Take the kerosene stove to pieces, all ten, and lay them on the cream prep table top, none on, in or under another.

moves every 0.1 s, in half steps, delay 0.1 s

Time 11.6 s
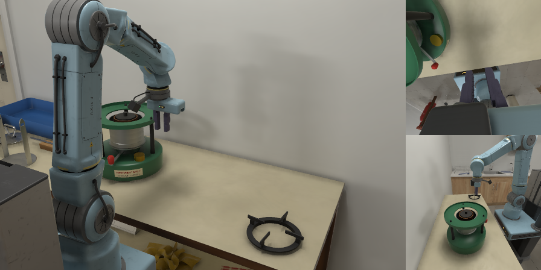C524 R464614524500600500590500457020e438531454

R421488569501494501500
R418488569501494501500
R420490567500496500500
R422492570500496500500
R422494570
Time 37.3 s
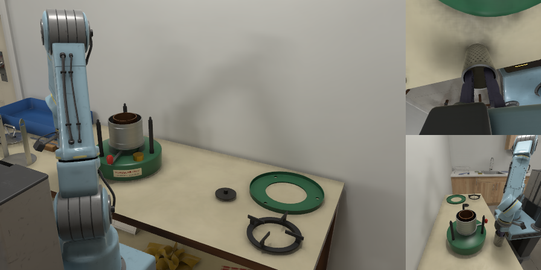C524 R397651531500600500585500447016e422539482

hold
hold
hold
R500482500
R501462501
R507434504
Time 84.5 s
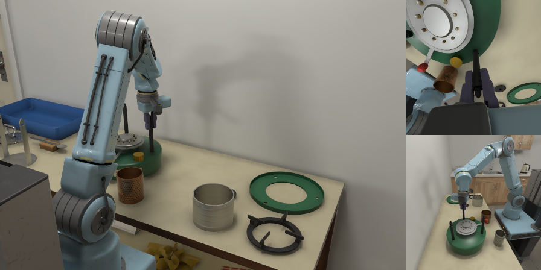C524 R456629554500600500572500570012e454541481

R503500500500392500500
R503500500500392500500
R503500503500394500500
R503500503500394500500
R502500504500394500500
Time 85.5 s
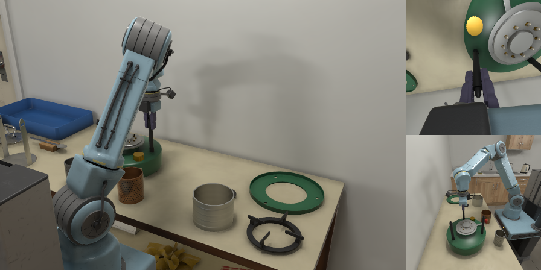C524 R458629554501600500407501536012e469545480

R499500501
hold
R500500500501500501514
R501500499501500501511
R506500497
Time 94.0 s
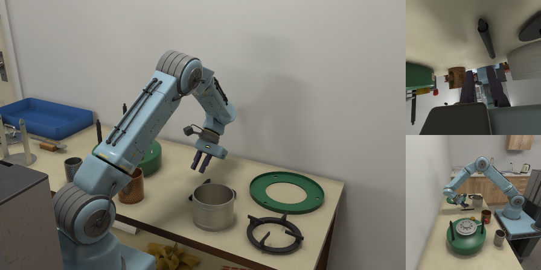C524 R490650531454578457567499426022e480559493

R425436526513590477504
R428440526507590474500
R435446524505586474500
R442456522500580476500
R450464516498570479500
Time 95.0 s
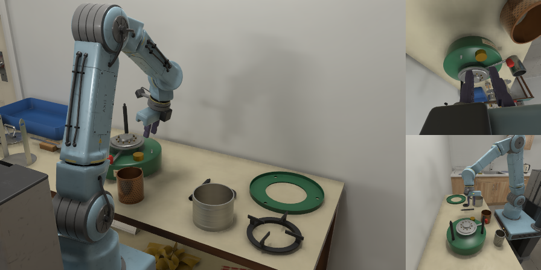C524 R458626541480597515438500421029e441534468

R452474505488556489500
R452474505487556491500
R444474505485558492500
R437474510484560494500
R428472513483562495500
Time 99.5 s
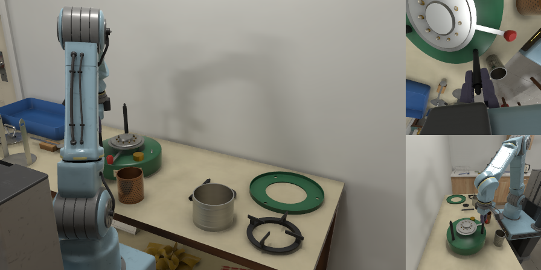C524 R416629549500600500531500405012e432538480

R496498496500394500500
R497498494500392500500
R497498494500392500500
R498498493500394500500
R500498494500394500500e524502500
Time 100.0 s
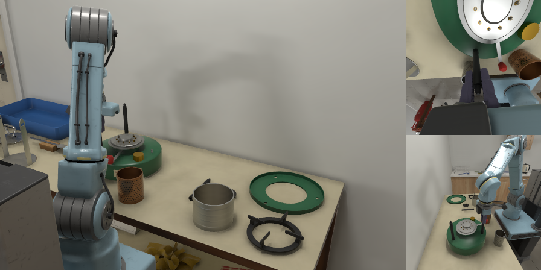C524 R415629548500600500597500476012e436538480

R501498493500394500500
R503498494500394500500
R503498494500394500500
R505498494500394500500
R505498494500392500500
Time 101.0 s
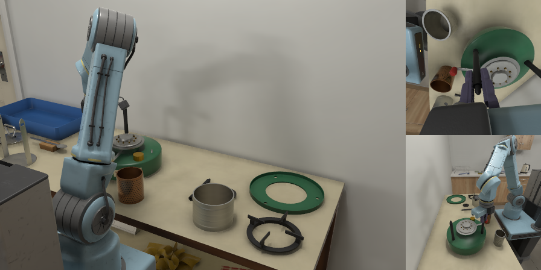C524 R417629546500600500471500596012e449540481

R506500503500392500500
R506500503500394500500
R504500504500394500500
R504500504500400500500
R503500506500408500500
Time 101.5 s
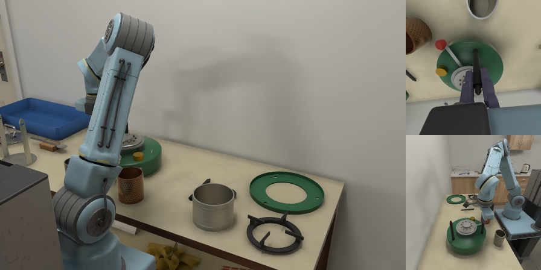C524 R418629547500600500407500536012e457543484

R502500504500430500500
R501500501500466500500
hold
R501500499500500500500
hold
R503500500500500500514
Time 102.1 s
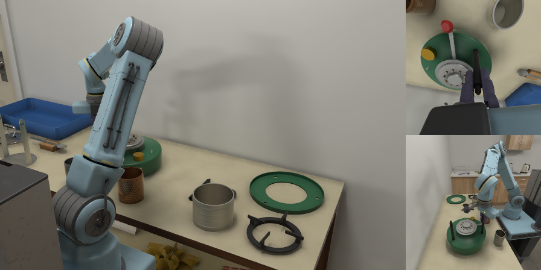C524 R418629547500600500400500495012e462546486

R508500500500502500510
R510500498500518500500
R504500496500548500500
R498500493500576500500
R497500492500596500500
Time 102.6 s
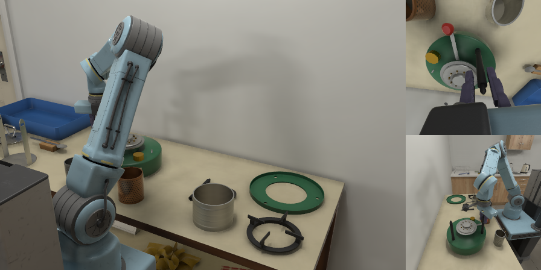C524 R419629547500600500402500519022e459544484

R494500492500606500500e470484486
R493500493500606500500
R493500493500606500500
R490500493500606500500
R490500496500606500500
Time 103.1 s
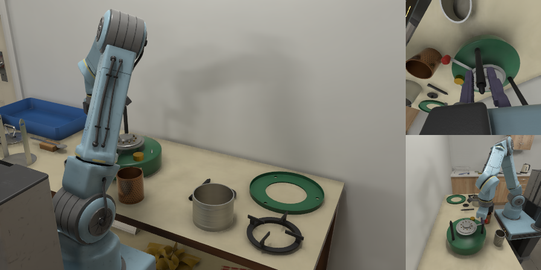C524 R418629545500600500453500588022e452540481

R489500501500606500500
R487500502500606500500
R489500503500606500500
R492500506500606500500
R493500507501608499500
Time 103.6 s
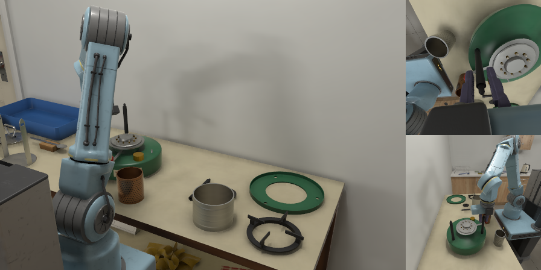C524 R415629545499600500558501582022e442538479

R495500509500608500500
R495500509500606500500
R498502509500606500500
R498500509500606500500
R502500510500606500500
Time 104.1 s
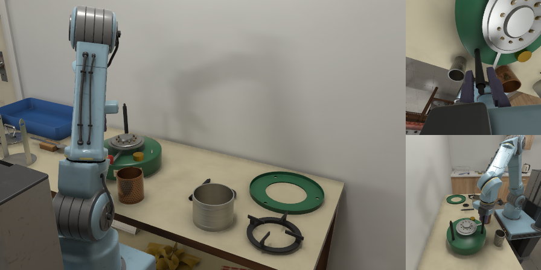C524 R414629547500600501600500495022e436538480

R503500511500608500500
R506500511499608501500
R509500508499610501500
R510500507500610500500
R510498504500610500500e493500499
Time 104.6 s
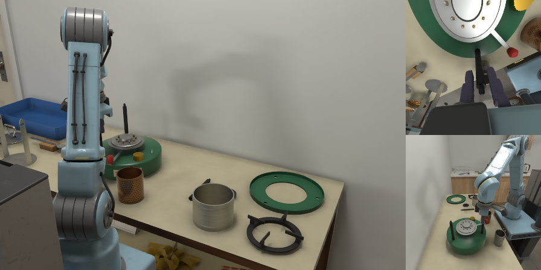C524 R415629550500600500547500412022e432538481

R511500502500608500500
R511500499500606500500
R508500497500606500500
R510500495500606500500
R511500494500606500500
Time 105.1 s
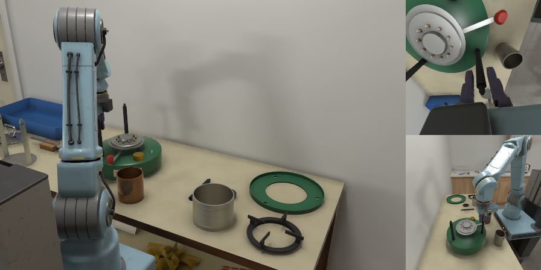C524 R418629550500600500451500413022e429538479

R508500491500608500500
R504500490500606500500
R502500491500596500500
R500500492500584500492
R497500494500552500500
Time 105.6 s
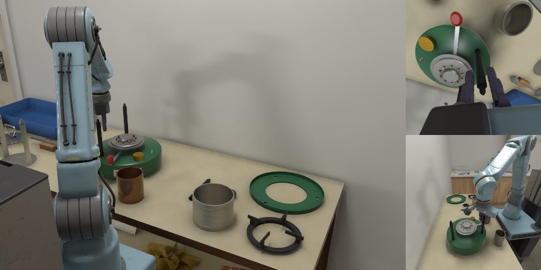C524 R419629548500600500400500491022e425537477

R491500498500518500481
hold
R500500500500500500500
hold
R501500501500496500500
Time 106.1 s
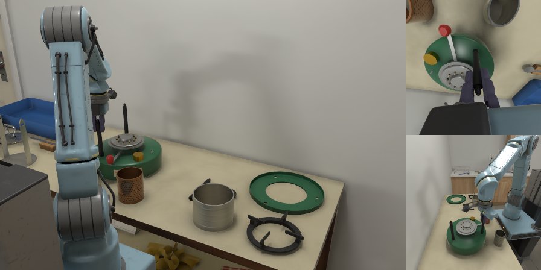C524 R418629547500600500400500507012e425537477

R503500503500468500500
R502500504500434500500
R500500506500410500500
R500500506500398500500
R499500507500394500500
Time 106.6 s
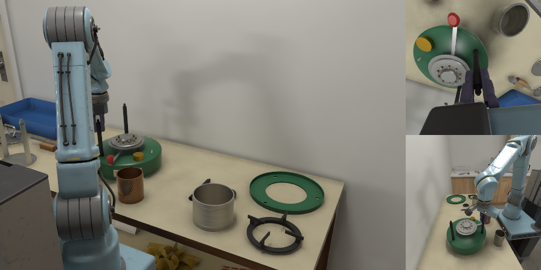C524 R418629548500600500410500456012e427537478

R497500506500394500500
R496500504500394500500
R496500504500392500500
R496500502500392500500
R494500500500394500500
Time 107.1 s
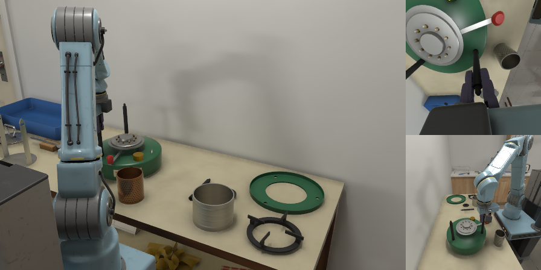C524 R417629549500600500479500402012e430538479

R494500500500392500500e521502503
R496500499500392500500
R494500497500394500500
R496500496500394500500
R497500494500394500500
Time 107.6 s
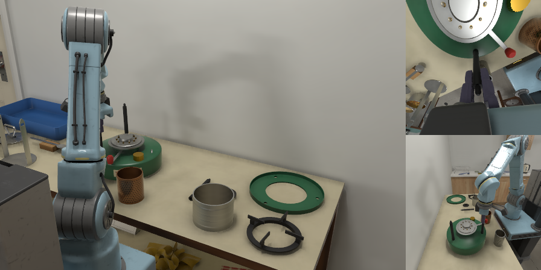C524 R415629549500600500572500430012e434538480

R497500494500392500500
R500500494500394500500
R500500494500394500500
R501500493500394500500
R503500494500394500500
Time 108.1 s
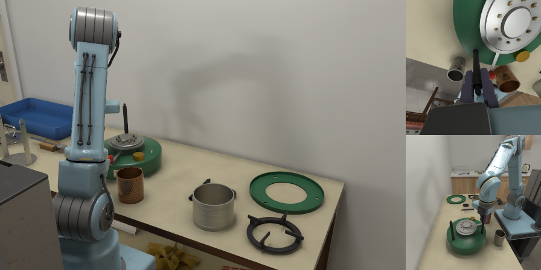C524 R415629547500600500597500524012e439538480

R503500494500392500500
R504502496500392500500e529504504
R506502497500394500500
R506502497500394500500
R506502500500394500500
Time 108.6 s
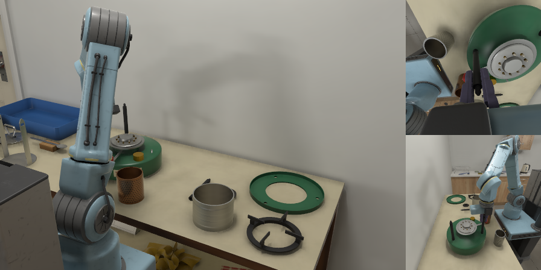C524 R416629546500600500522500598012e446539480

R506502500500394500500
R507502501500394500500
R506502503500394500500
R504502504500392500500
R503502506500390500500e540518518
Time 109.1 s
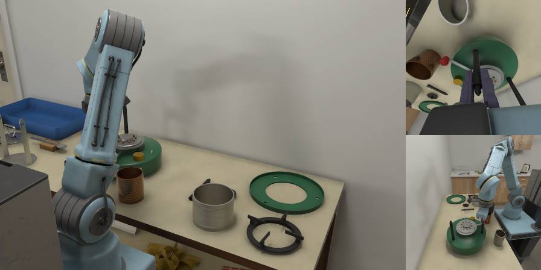C524 R417629546500600500437500578012e453541482

R503500506500396500500
R502500504500406500500
R502500504500430500500
R500500503500466500500
hold
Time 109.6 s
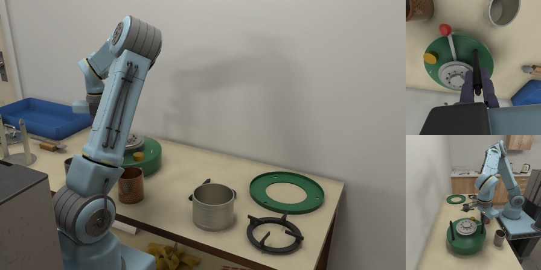C524 R418629547500600500400500500012e461545486

hold
R506502500500500500514
R510502501500506500510
R508502497500536500500
R501500493500568500500
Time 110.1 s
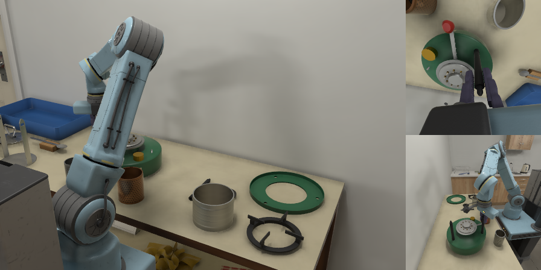C524 R419629547500600500400500501022e461545486

R497500489500590500500
R497500492500602500500
R494498492501604499500
R493498493501606499500
R491498495500606500500
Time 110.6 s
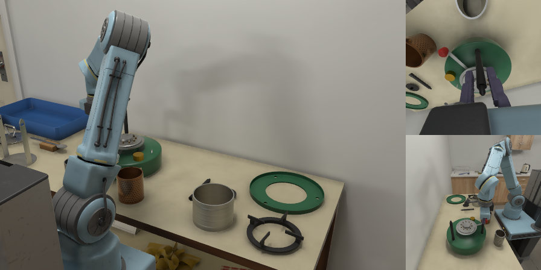C524 R418629545500600500438500578022e452540481

R491500498500606500500
R490500499500606500500
R489500501500606500500
R489500503500606500500
R489500506500608500500
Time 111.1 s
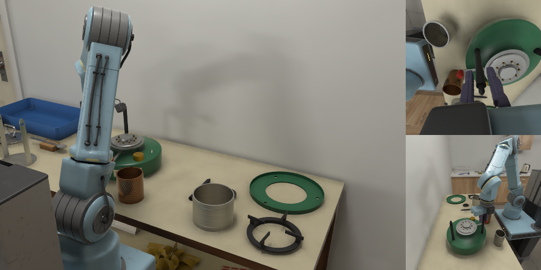C524 R416629545500600500533500594022e443538479

R493500507500606500500
R495500509500606500500
R495500509500606500500e485502505
R495500509500606500500e486502506
R496500510500606500500e483502506
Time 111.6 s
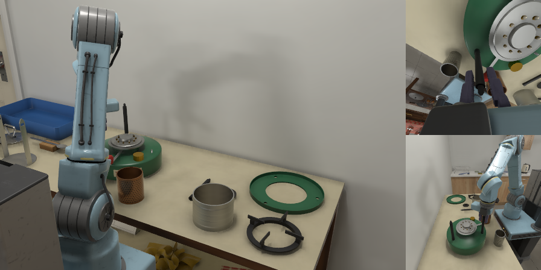C524 R414629547499600500595500532022e439538480

R499500510500606500500
R503500511500608500500
R508500510500608500500
R509502508500606500500
R507502507500606500500
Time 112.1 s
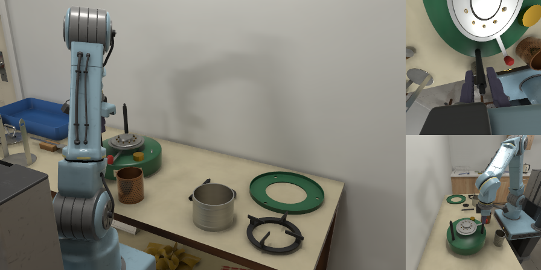C524 R414629549500600501577501437022e434538481

R509500505499604501500
R510500501499606501500
R511500499500608500500
R510500498500606500500
R510500495500606500500
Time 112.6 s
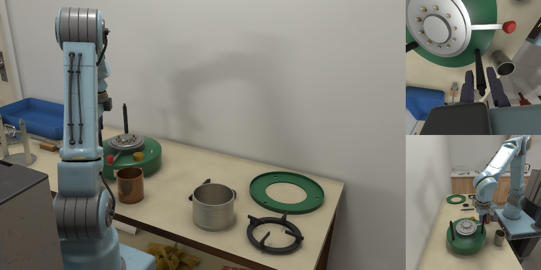C524 R417629550500600500488500401022e430538480

R510500495500608500500
R508500494500606500500
R505500491500606500500
R504500490500602500500
R501500490500592500500
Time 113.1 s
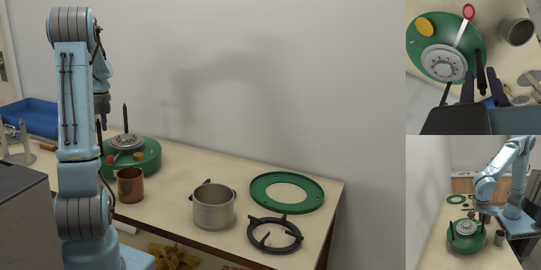C524 R419629549500600500410500457022e426537478

R498500493500568500492
R493500496500534500500
R493500499500510500478
hold
hold
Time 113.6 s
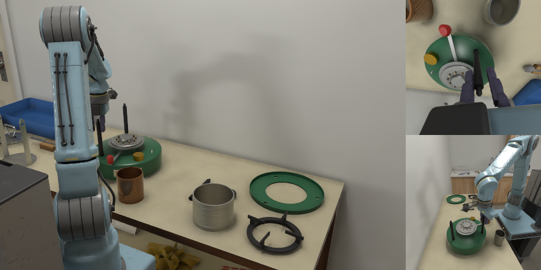C524 R418629547500600500400500507022e424537477

hold
hold
hold
hold
hold
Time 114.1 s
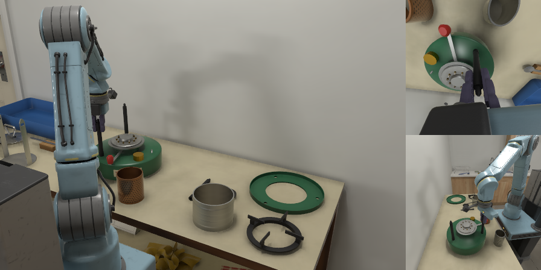C524 R418629547500600500400500507013e424537477

R499500501500484500500
R500500503500452500500
R499500504500422500500
R499500504500404500500
R497500506500396500500e522502506
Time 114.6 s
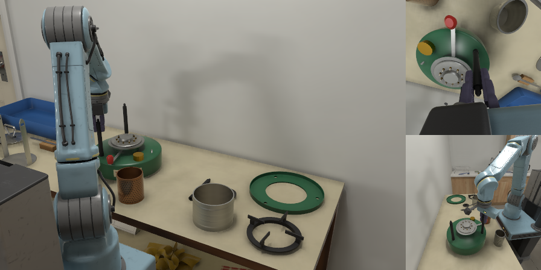C524 R418629548500600500406500465012e426537478

R496500504500394500500
R494500503500394500500
R494500503500394500500
R496500502500392500500
R494500500500392500500
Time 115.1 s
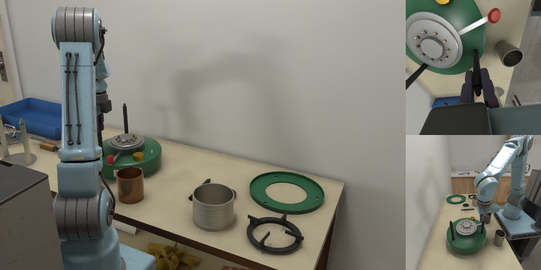C524 R417629549500600500469500405012e430537479

R493500499500394500500
R494500497500394500500
R496500496500394500500
R496500496500394500500
R497500494500394500500
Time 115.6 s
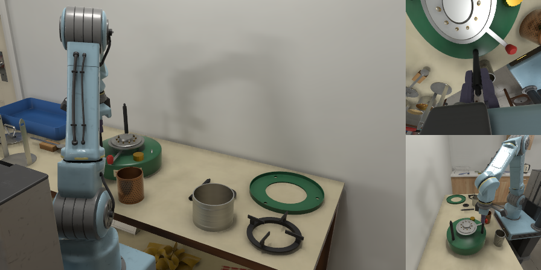C524 R415629549500600500564500424012e433538480

R498500493500394500500
R498500493500394500500
R500500494500394500500
R501500493500392500500
R503500494500392500500e526502502
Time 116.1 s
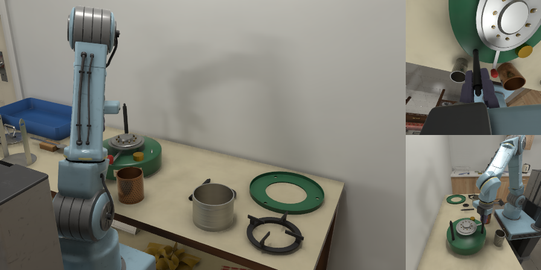C524 R415629547500600500597500524012e439538479

R504500496500394500500
R504500496500394500500
R506500497500394500500
R507500498500392500500
R506500500500394500500
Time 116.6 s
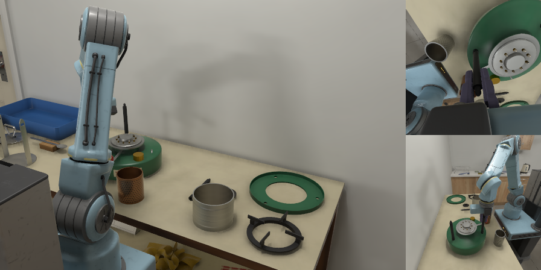C524 R416629546500600500541500591012e444539480

R506500500500394500500
R506500500500394500500
R506502503500394500500e536512511
R506502503500394500500
R504502504500394500500
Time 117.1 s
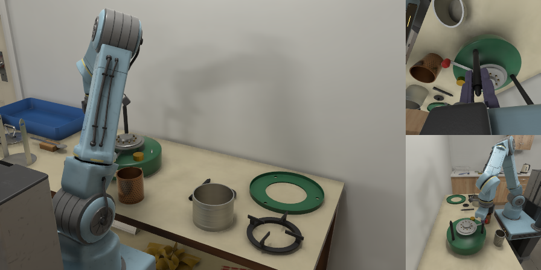C524 R417629546500600500445500583012e452541482

R503500506500394500500
R503500506500402500500
R502500504500414500500
R502500504500444500500
hold
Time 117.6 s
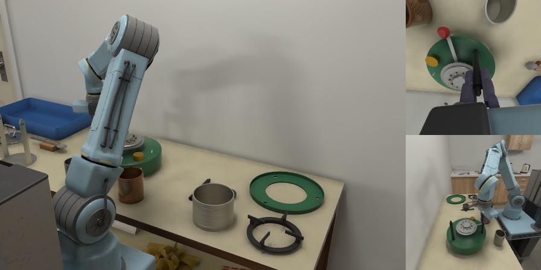C524 R418629547500600500400500500012e461545486

R500500500500496500500
hold
hold
R504500501500500500515
R510500501500506500510
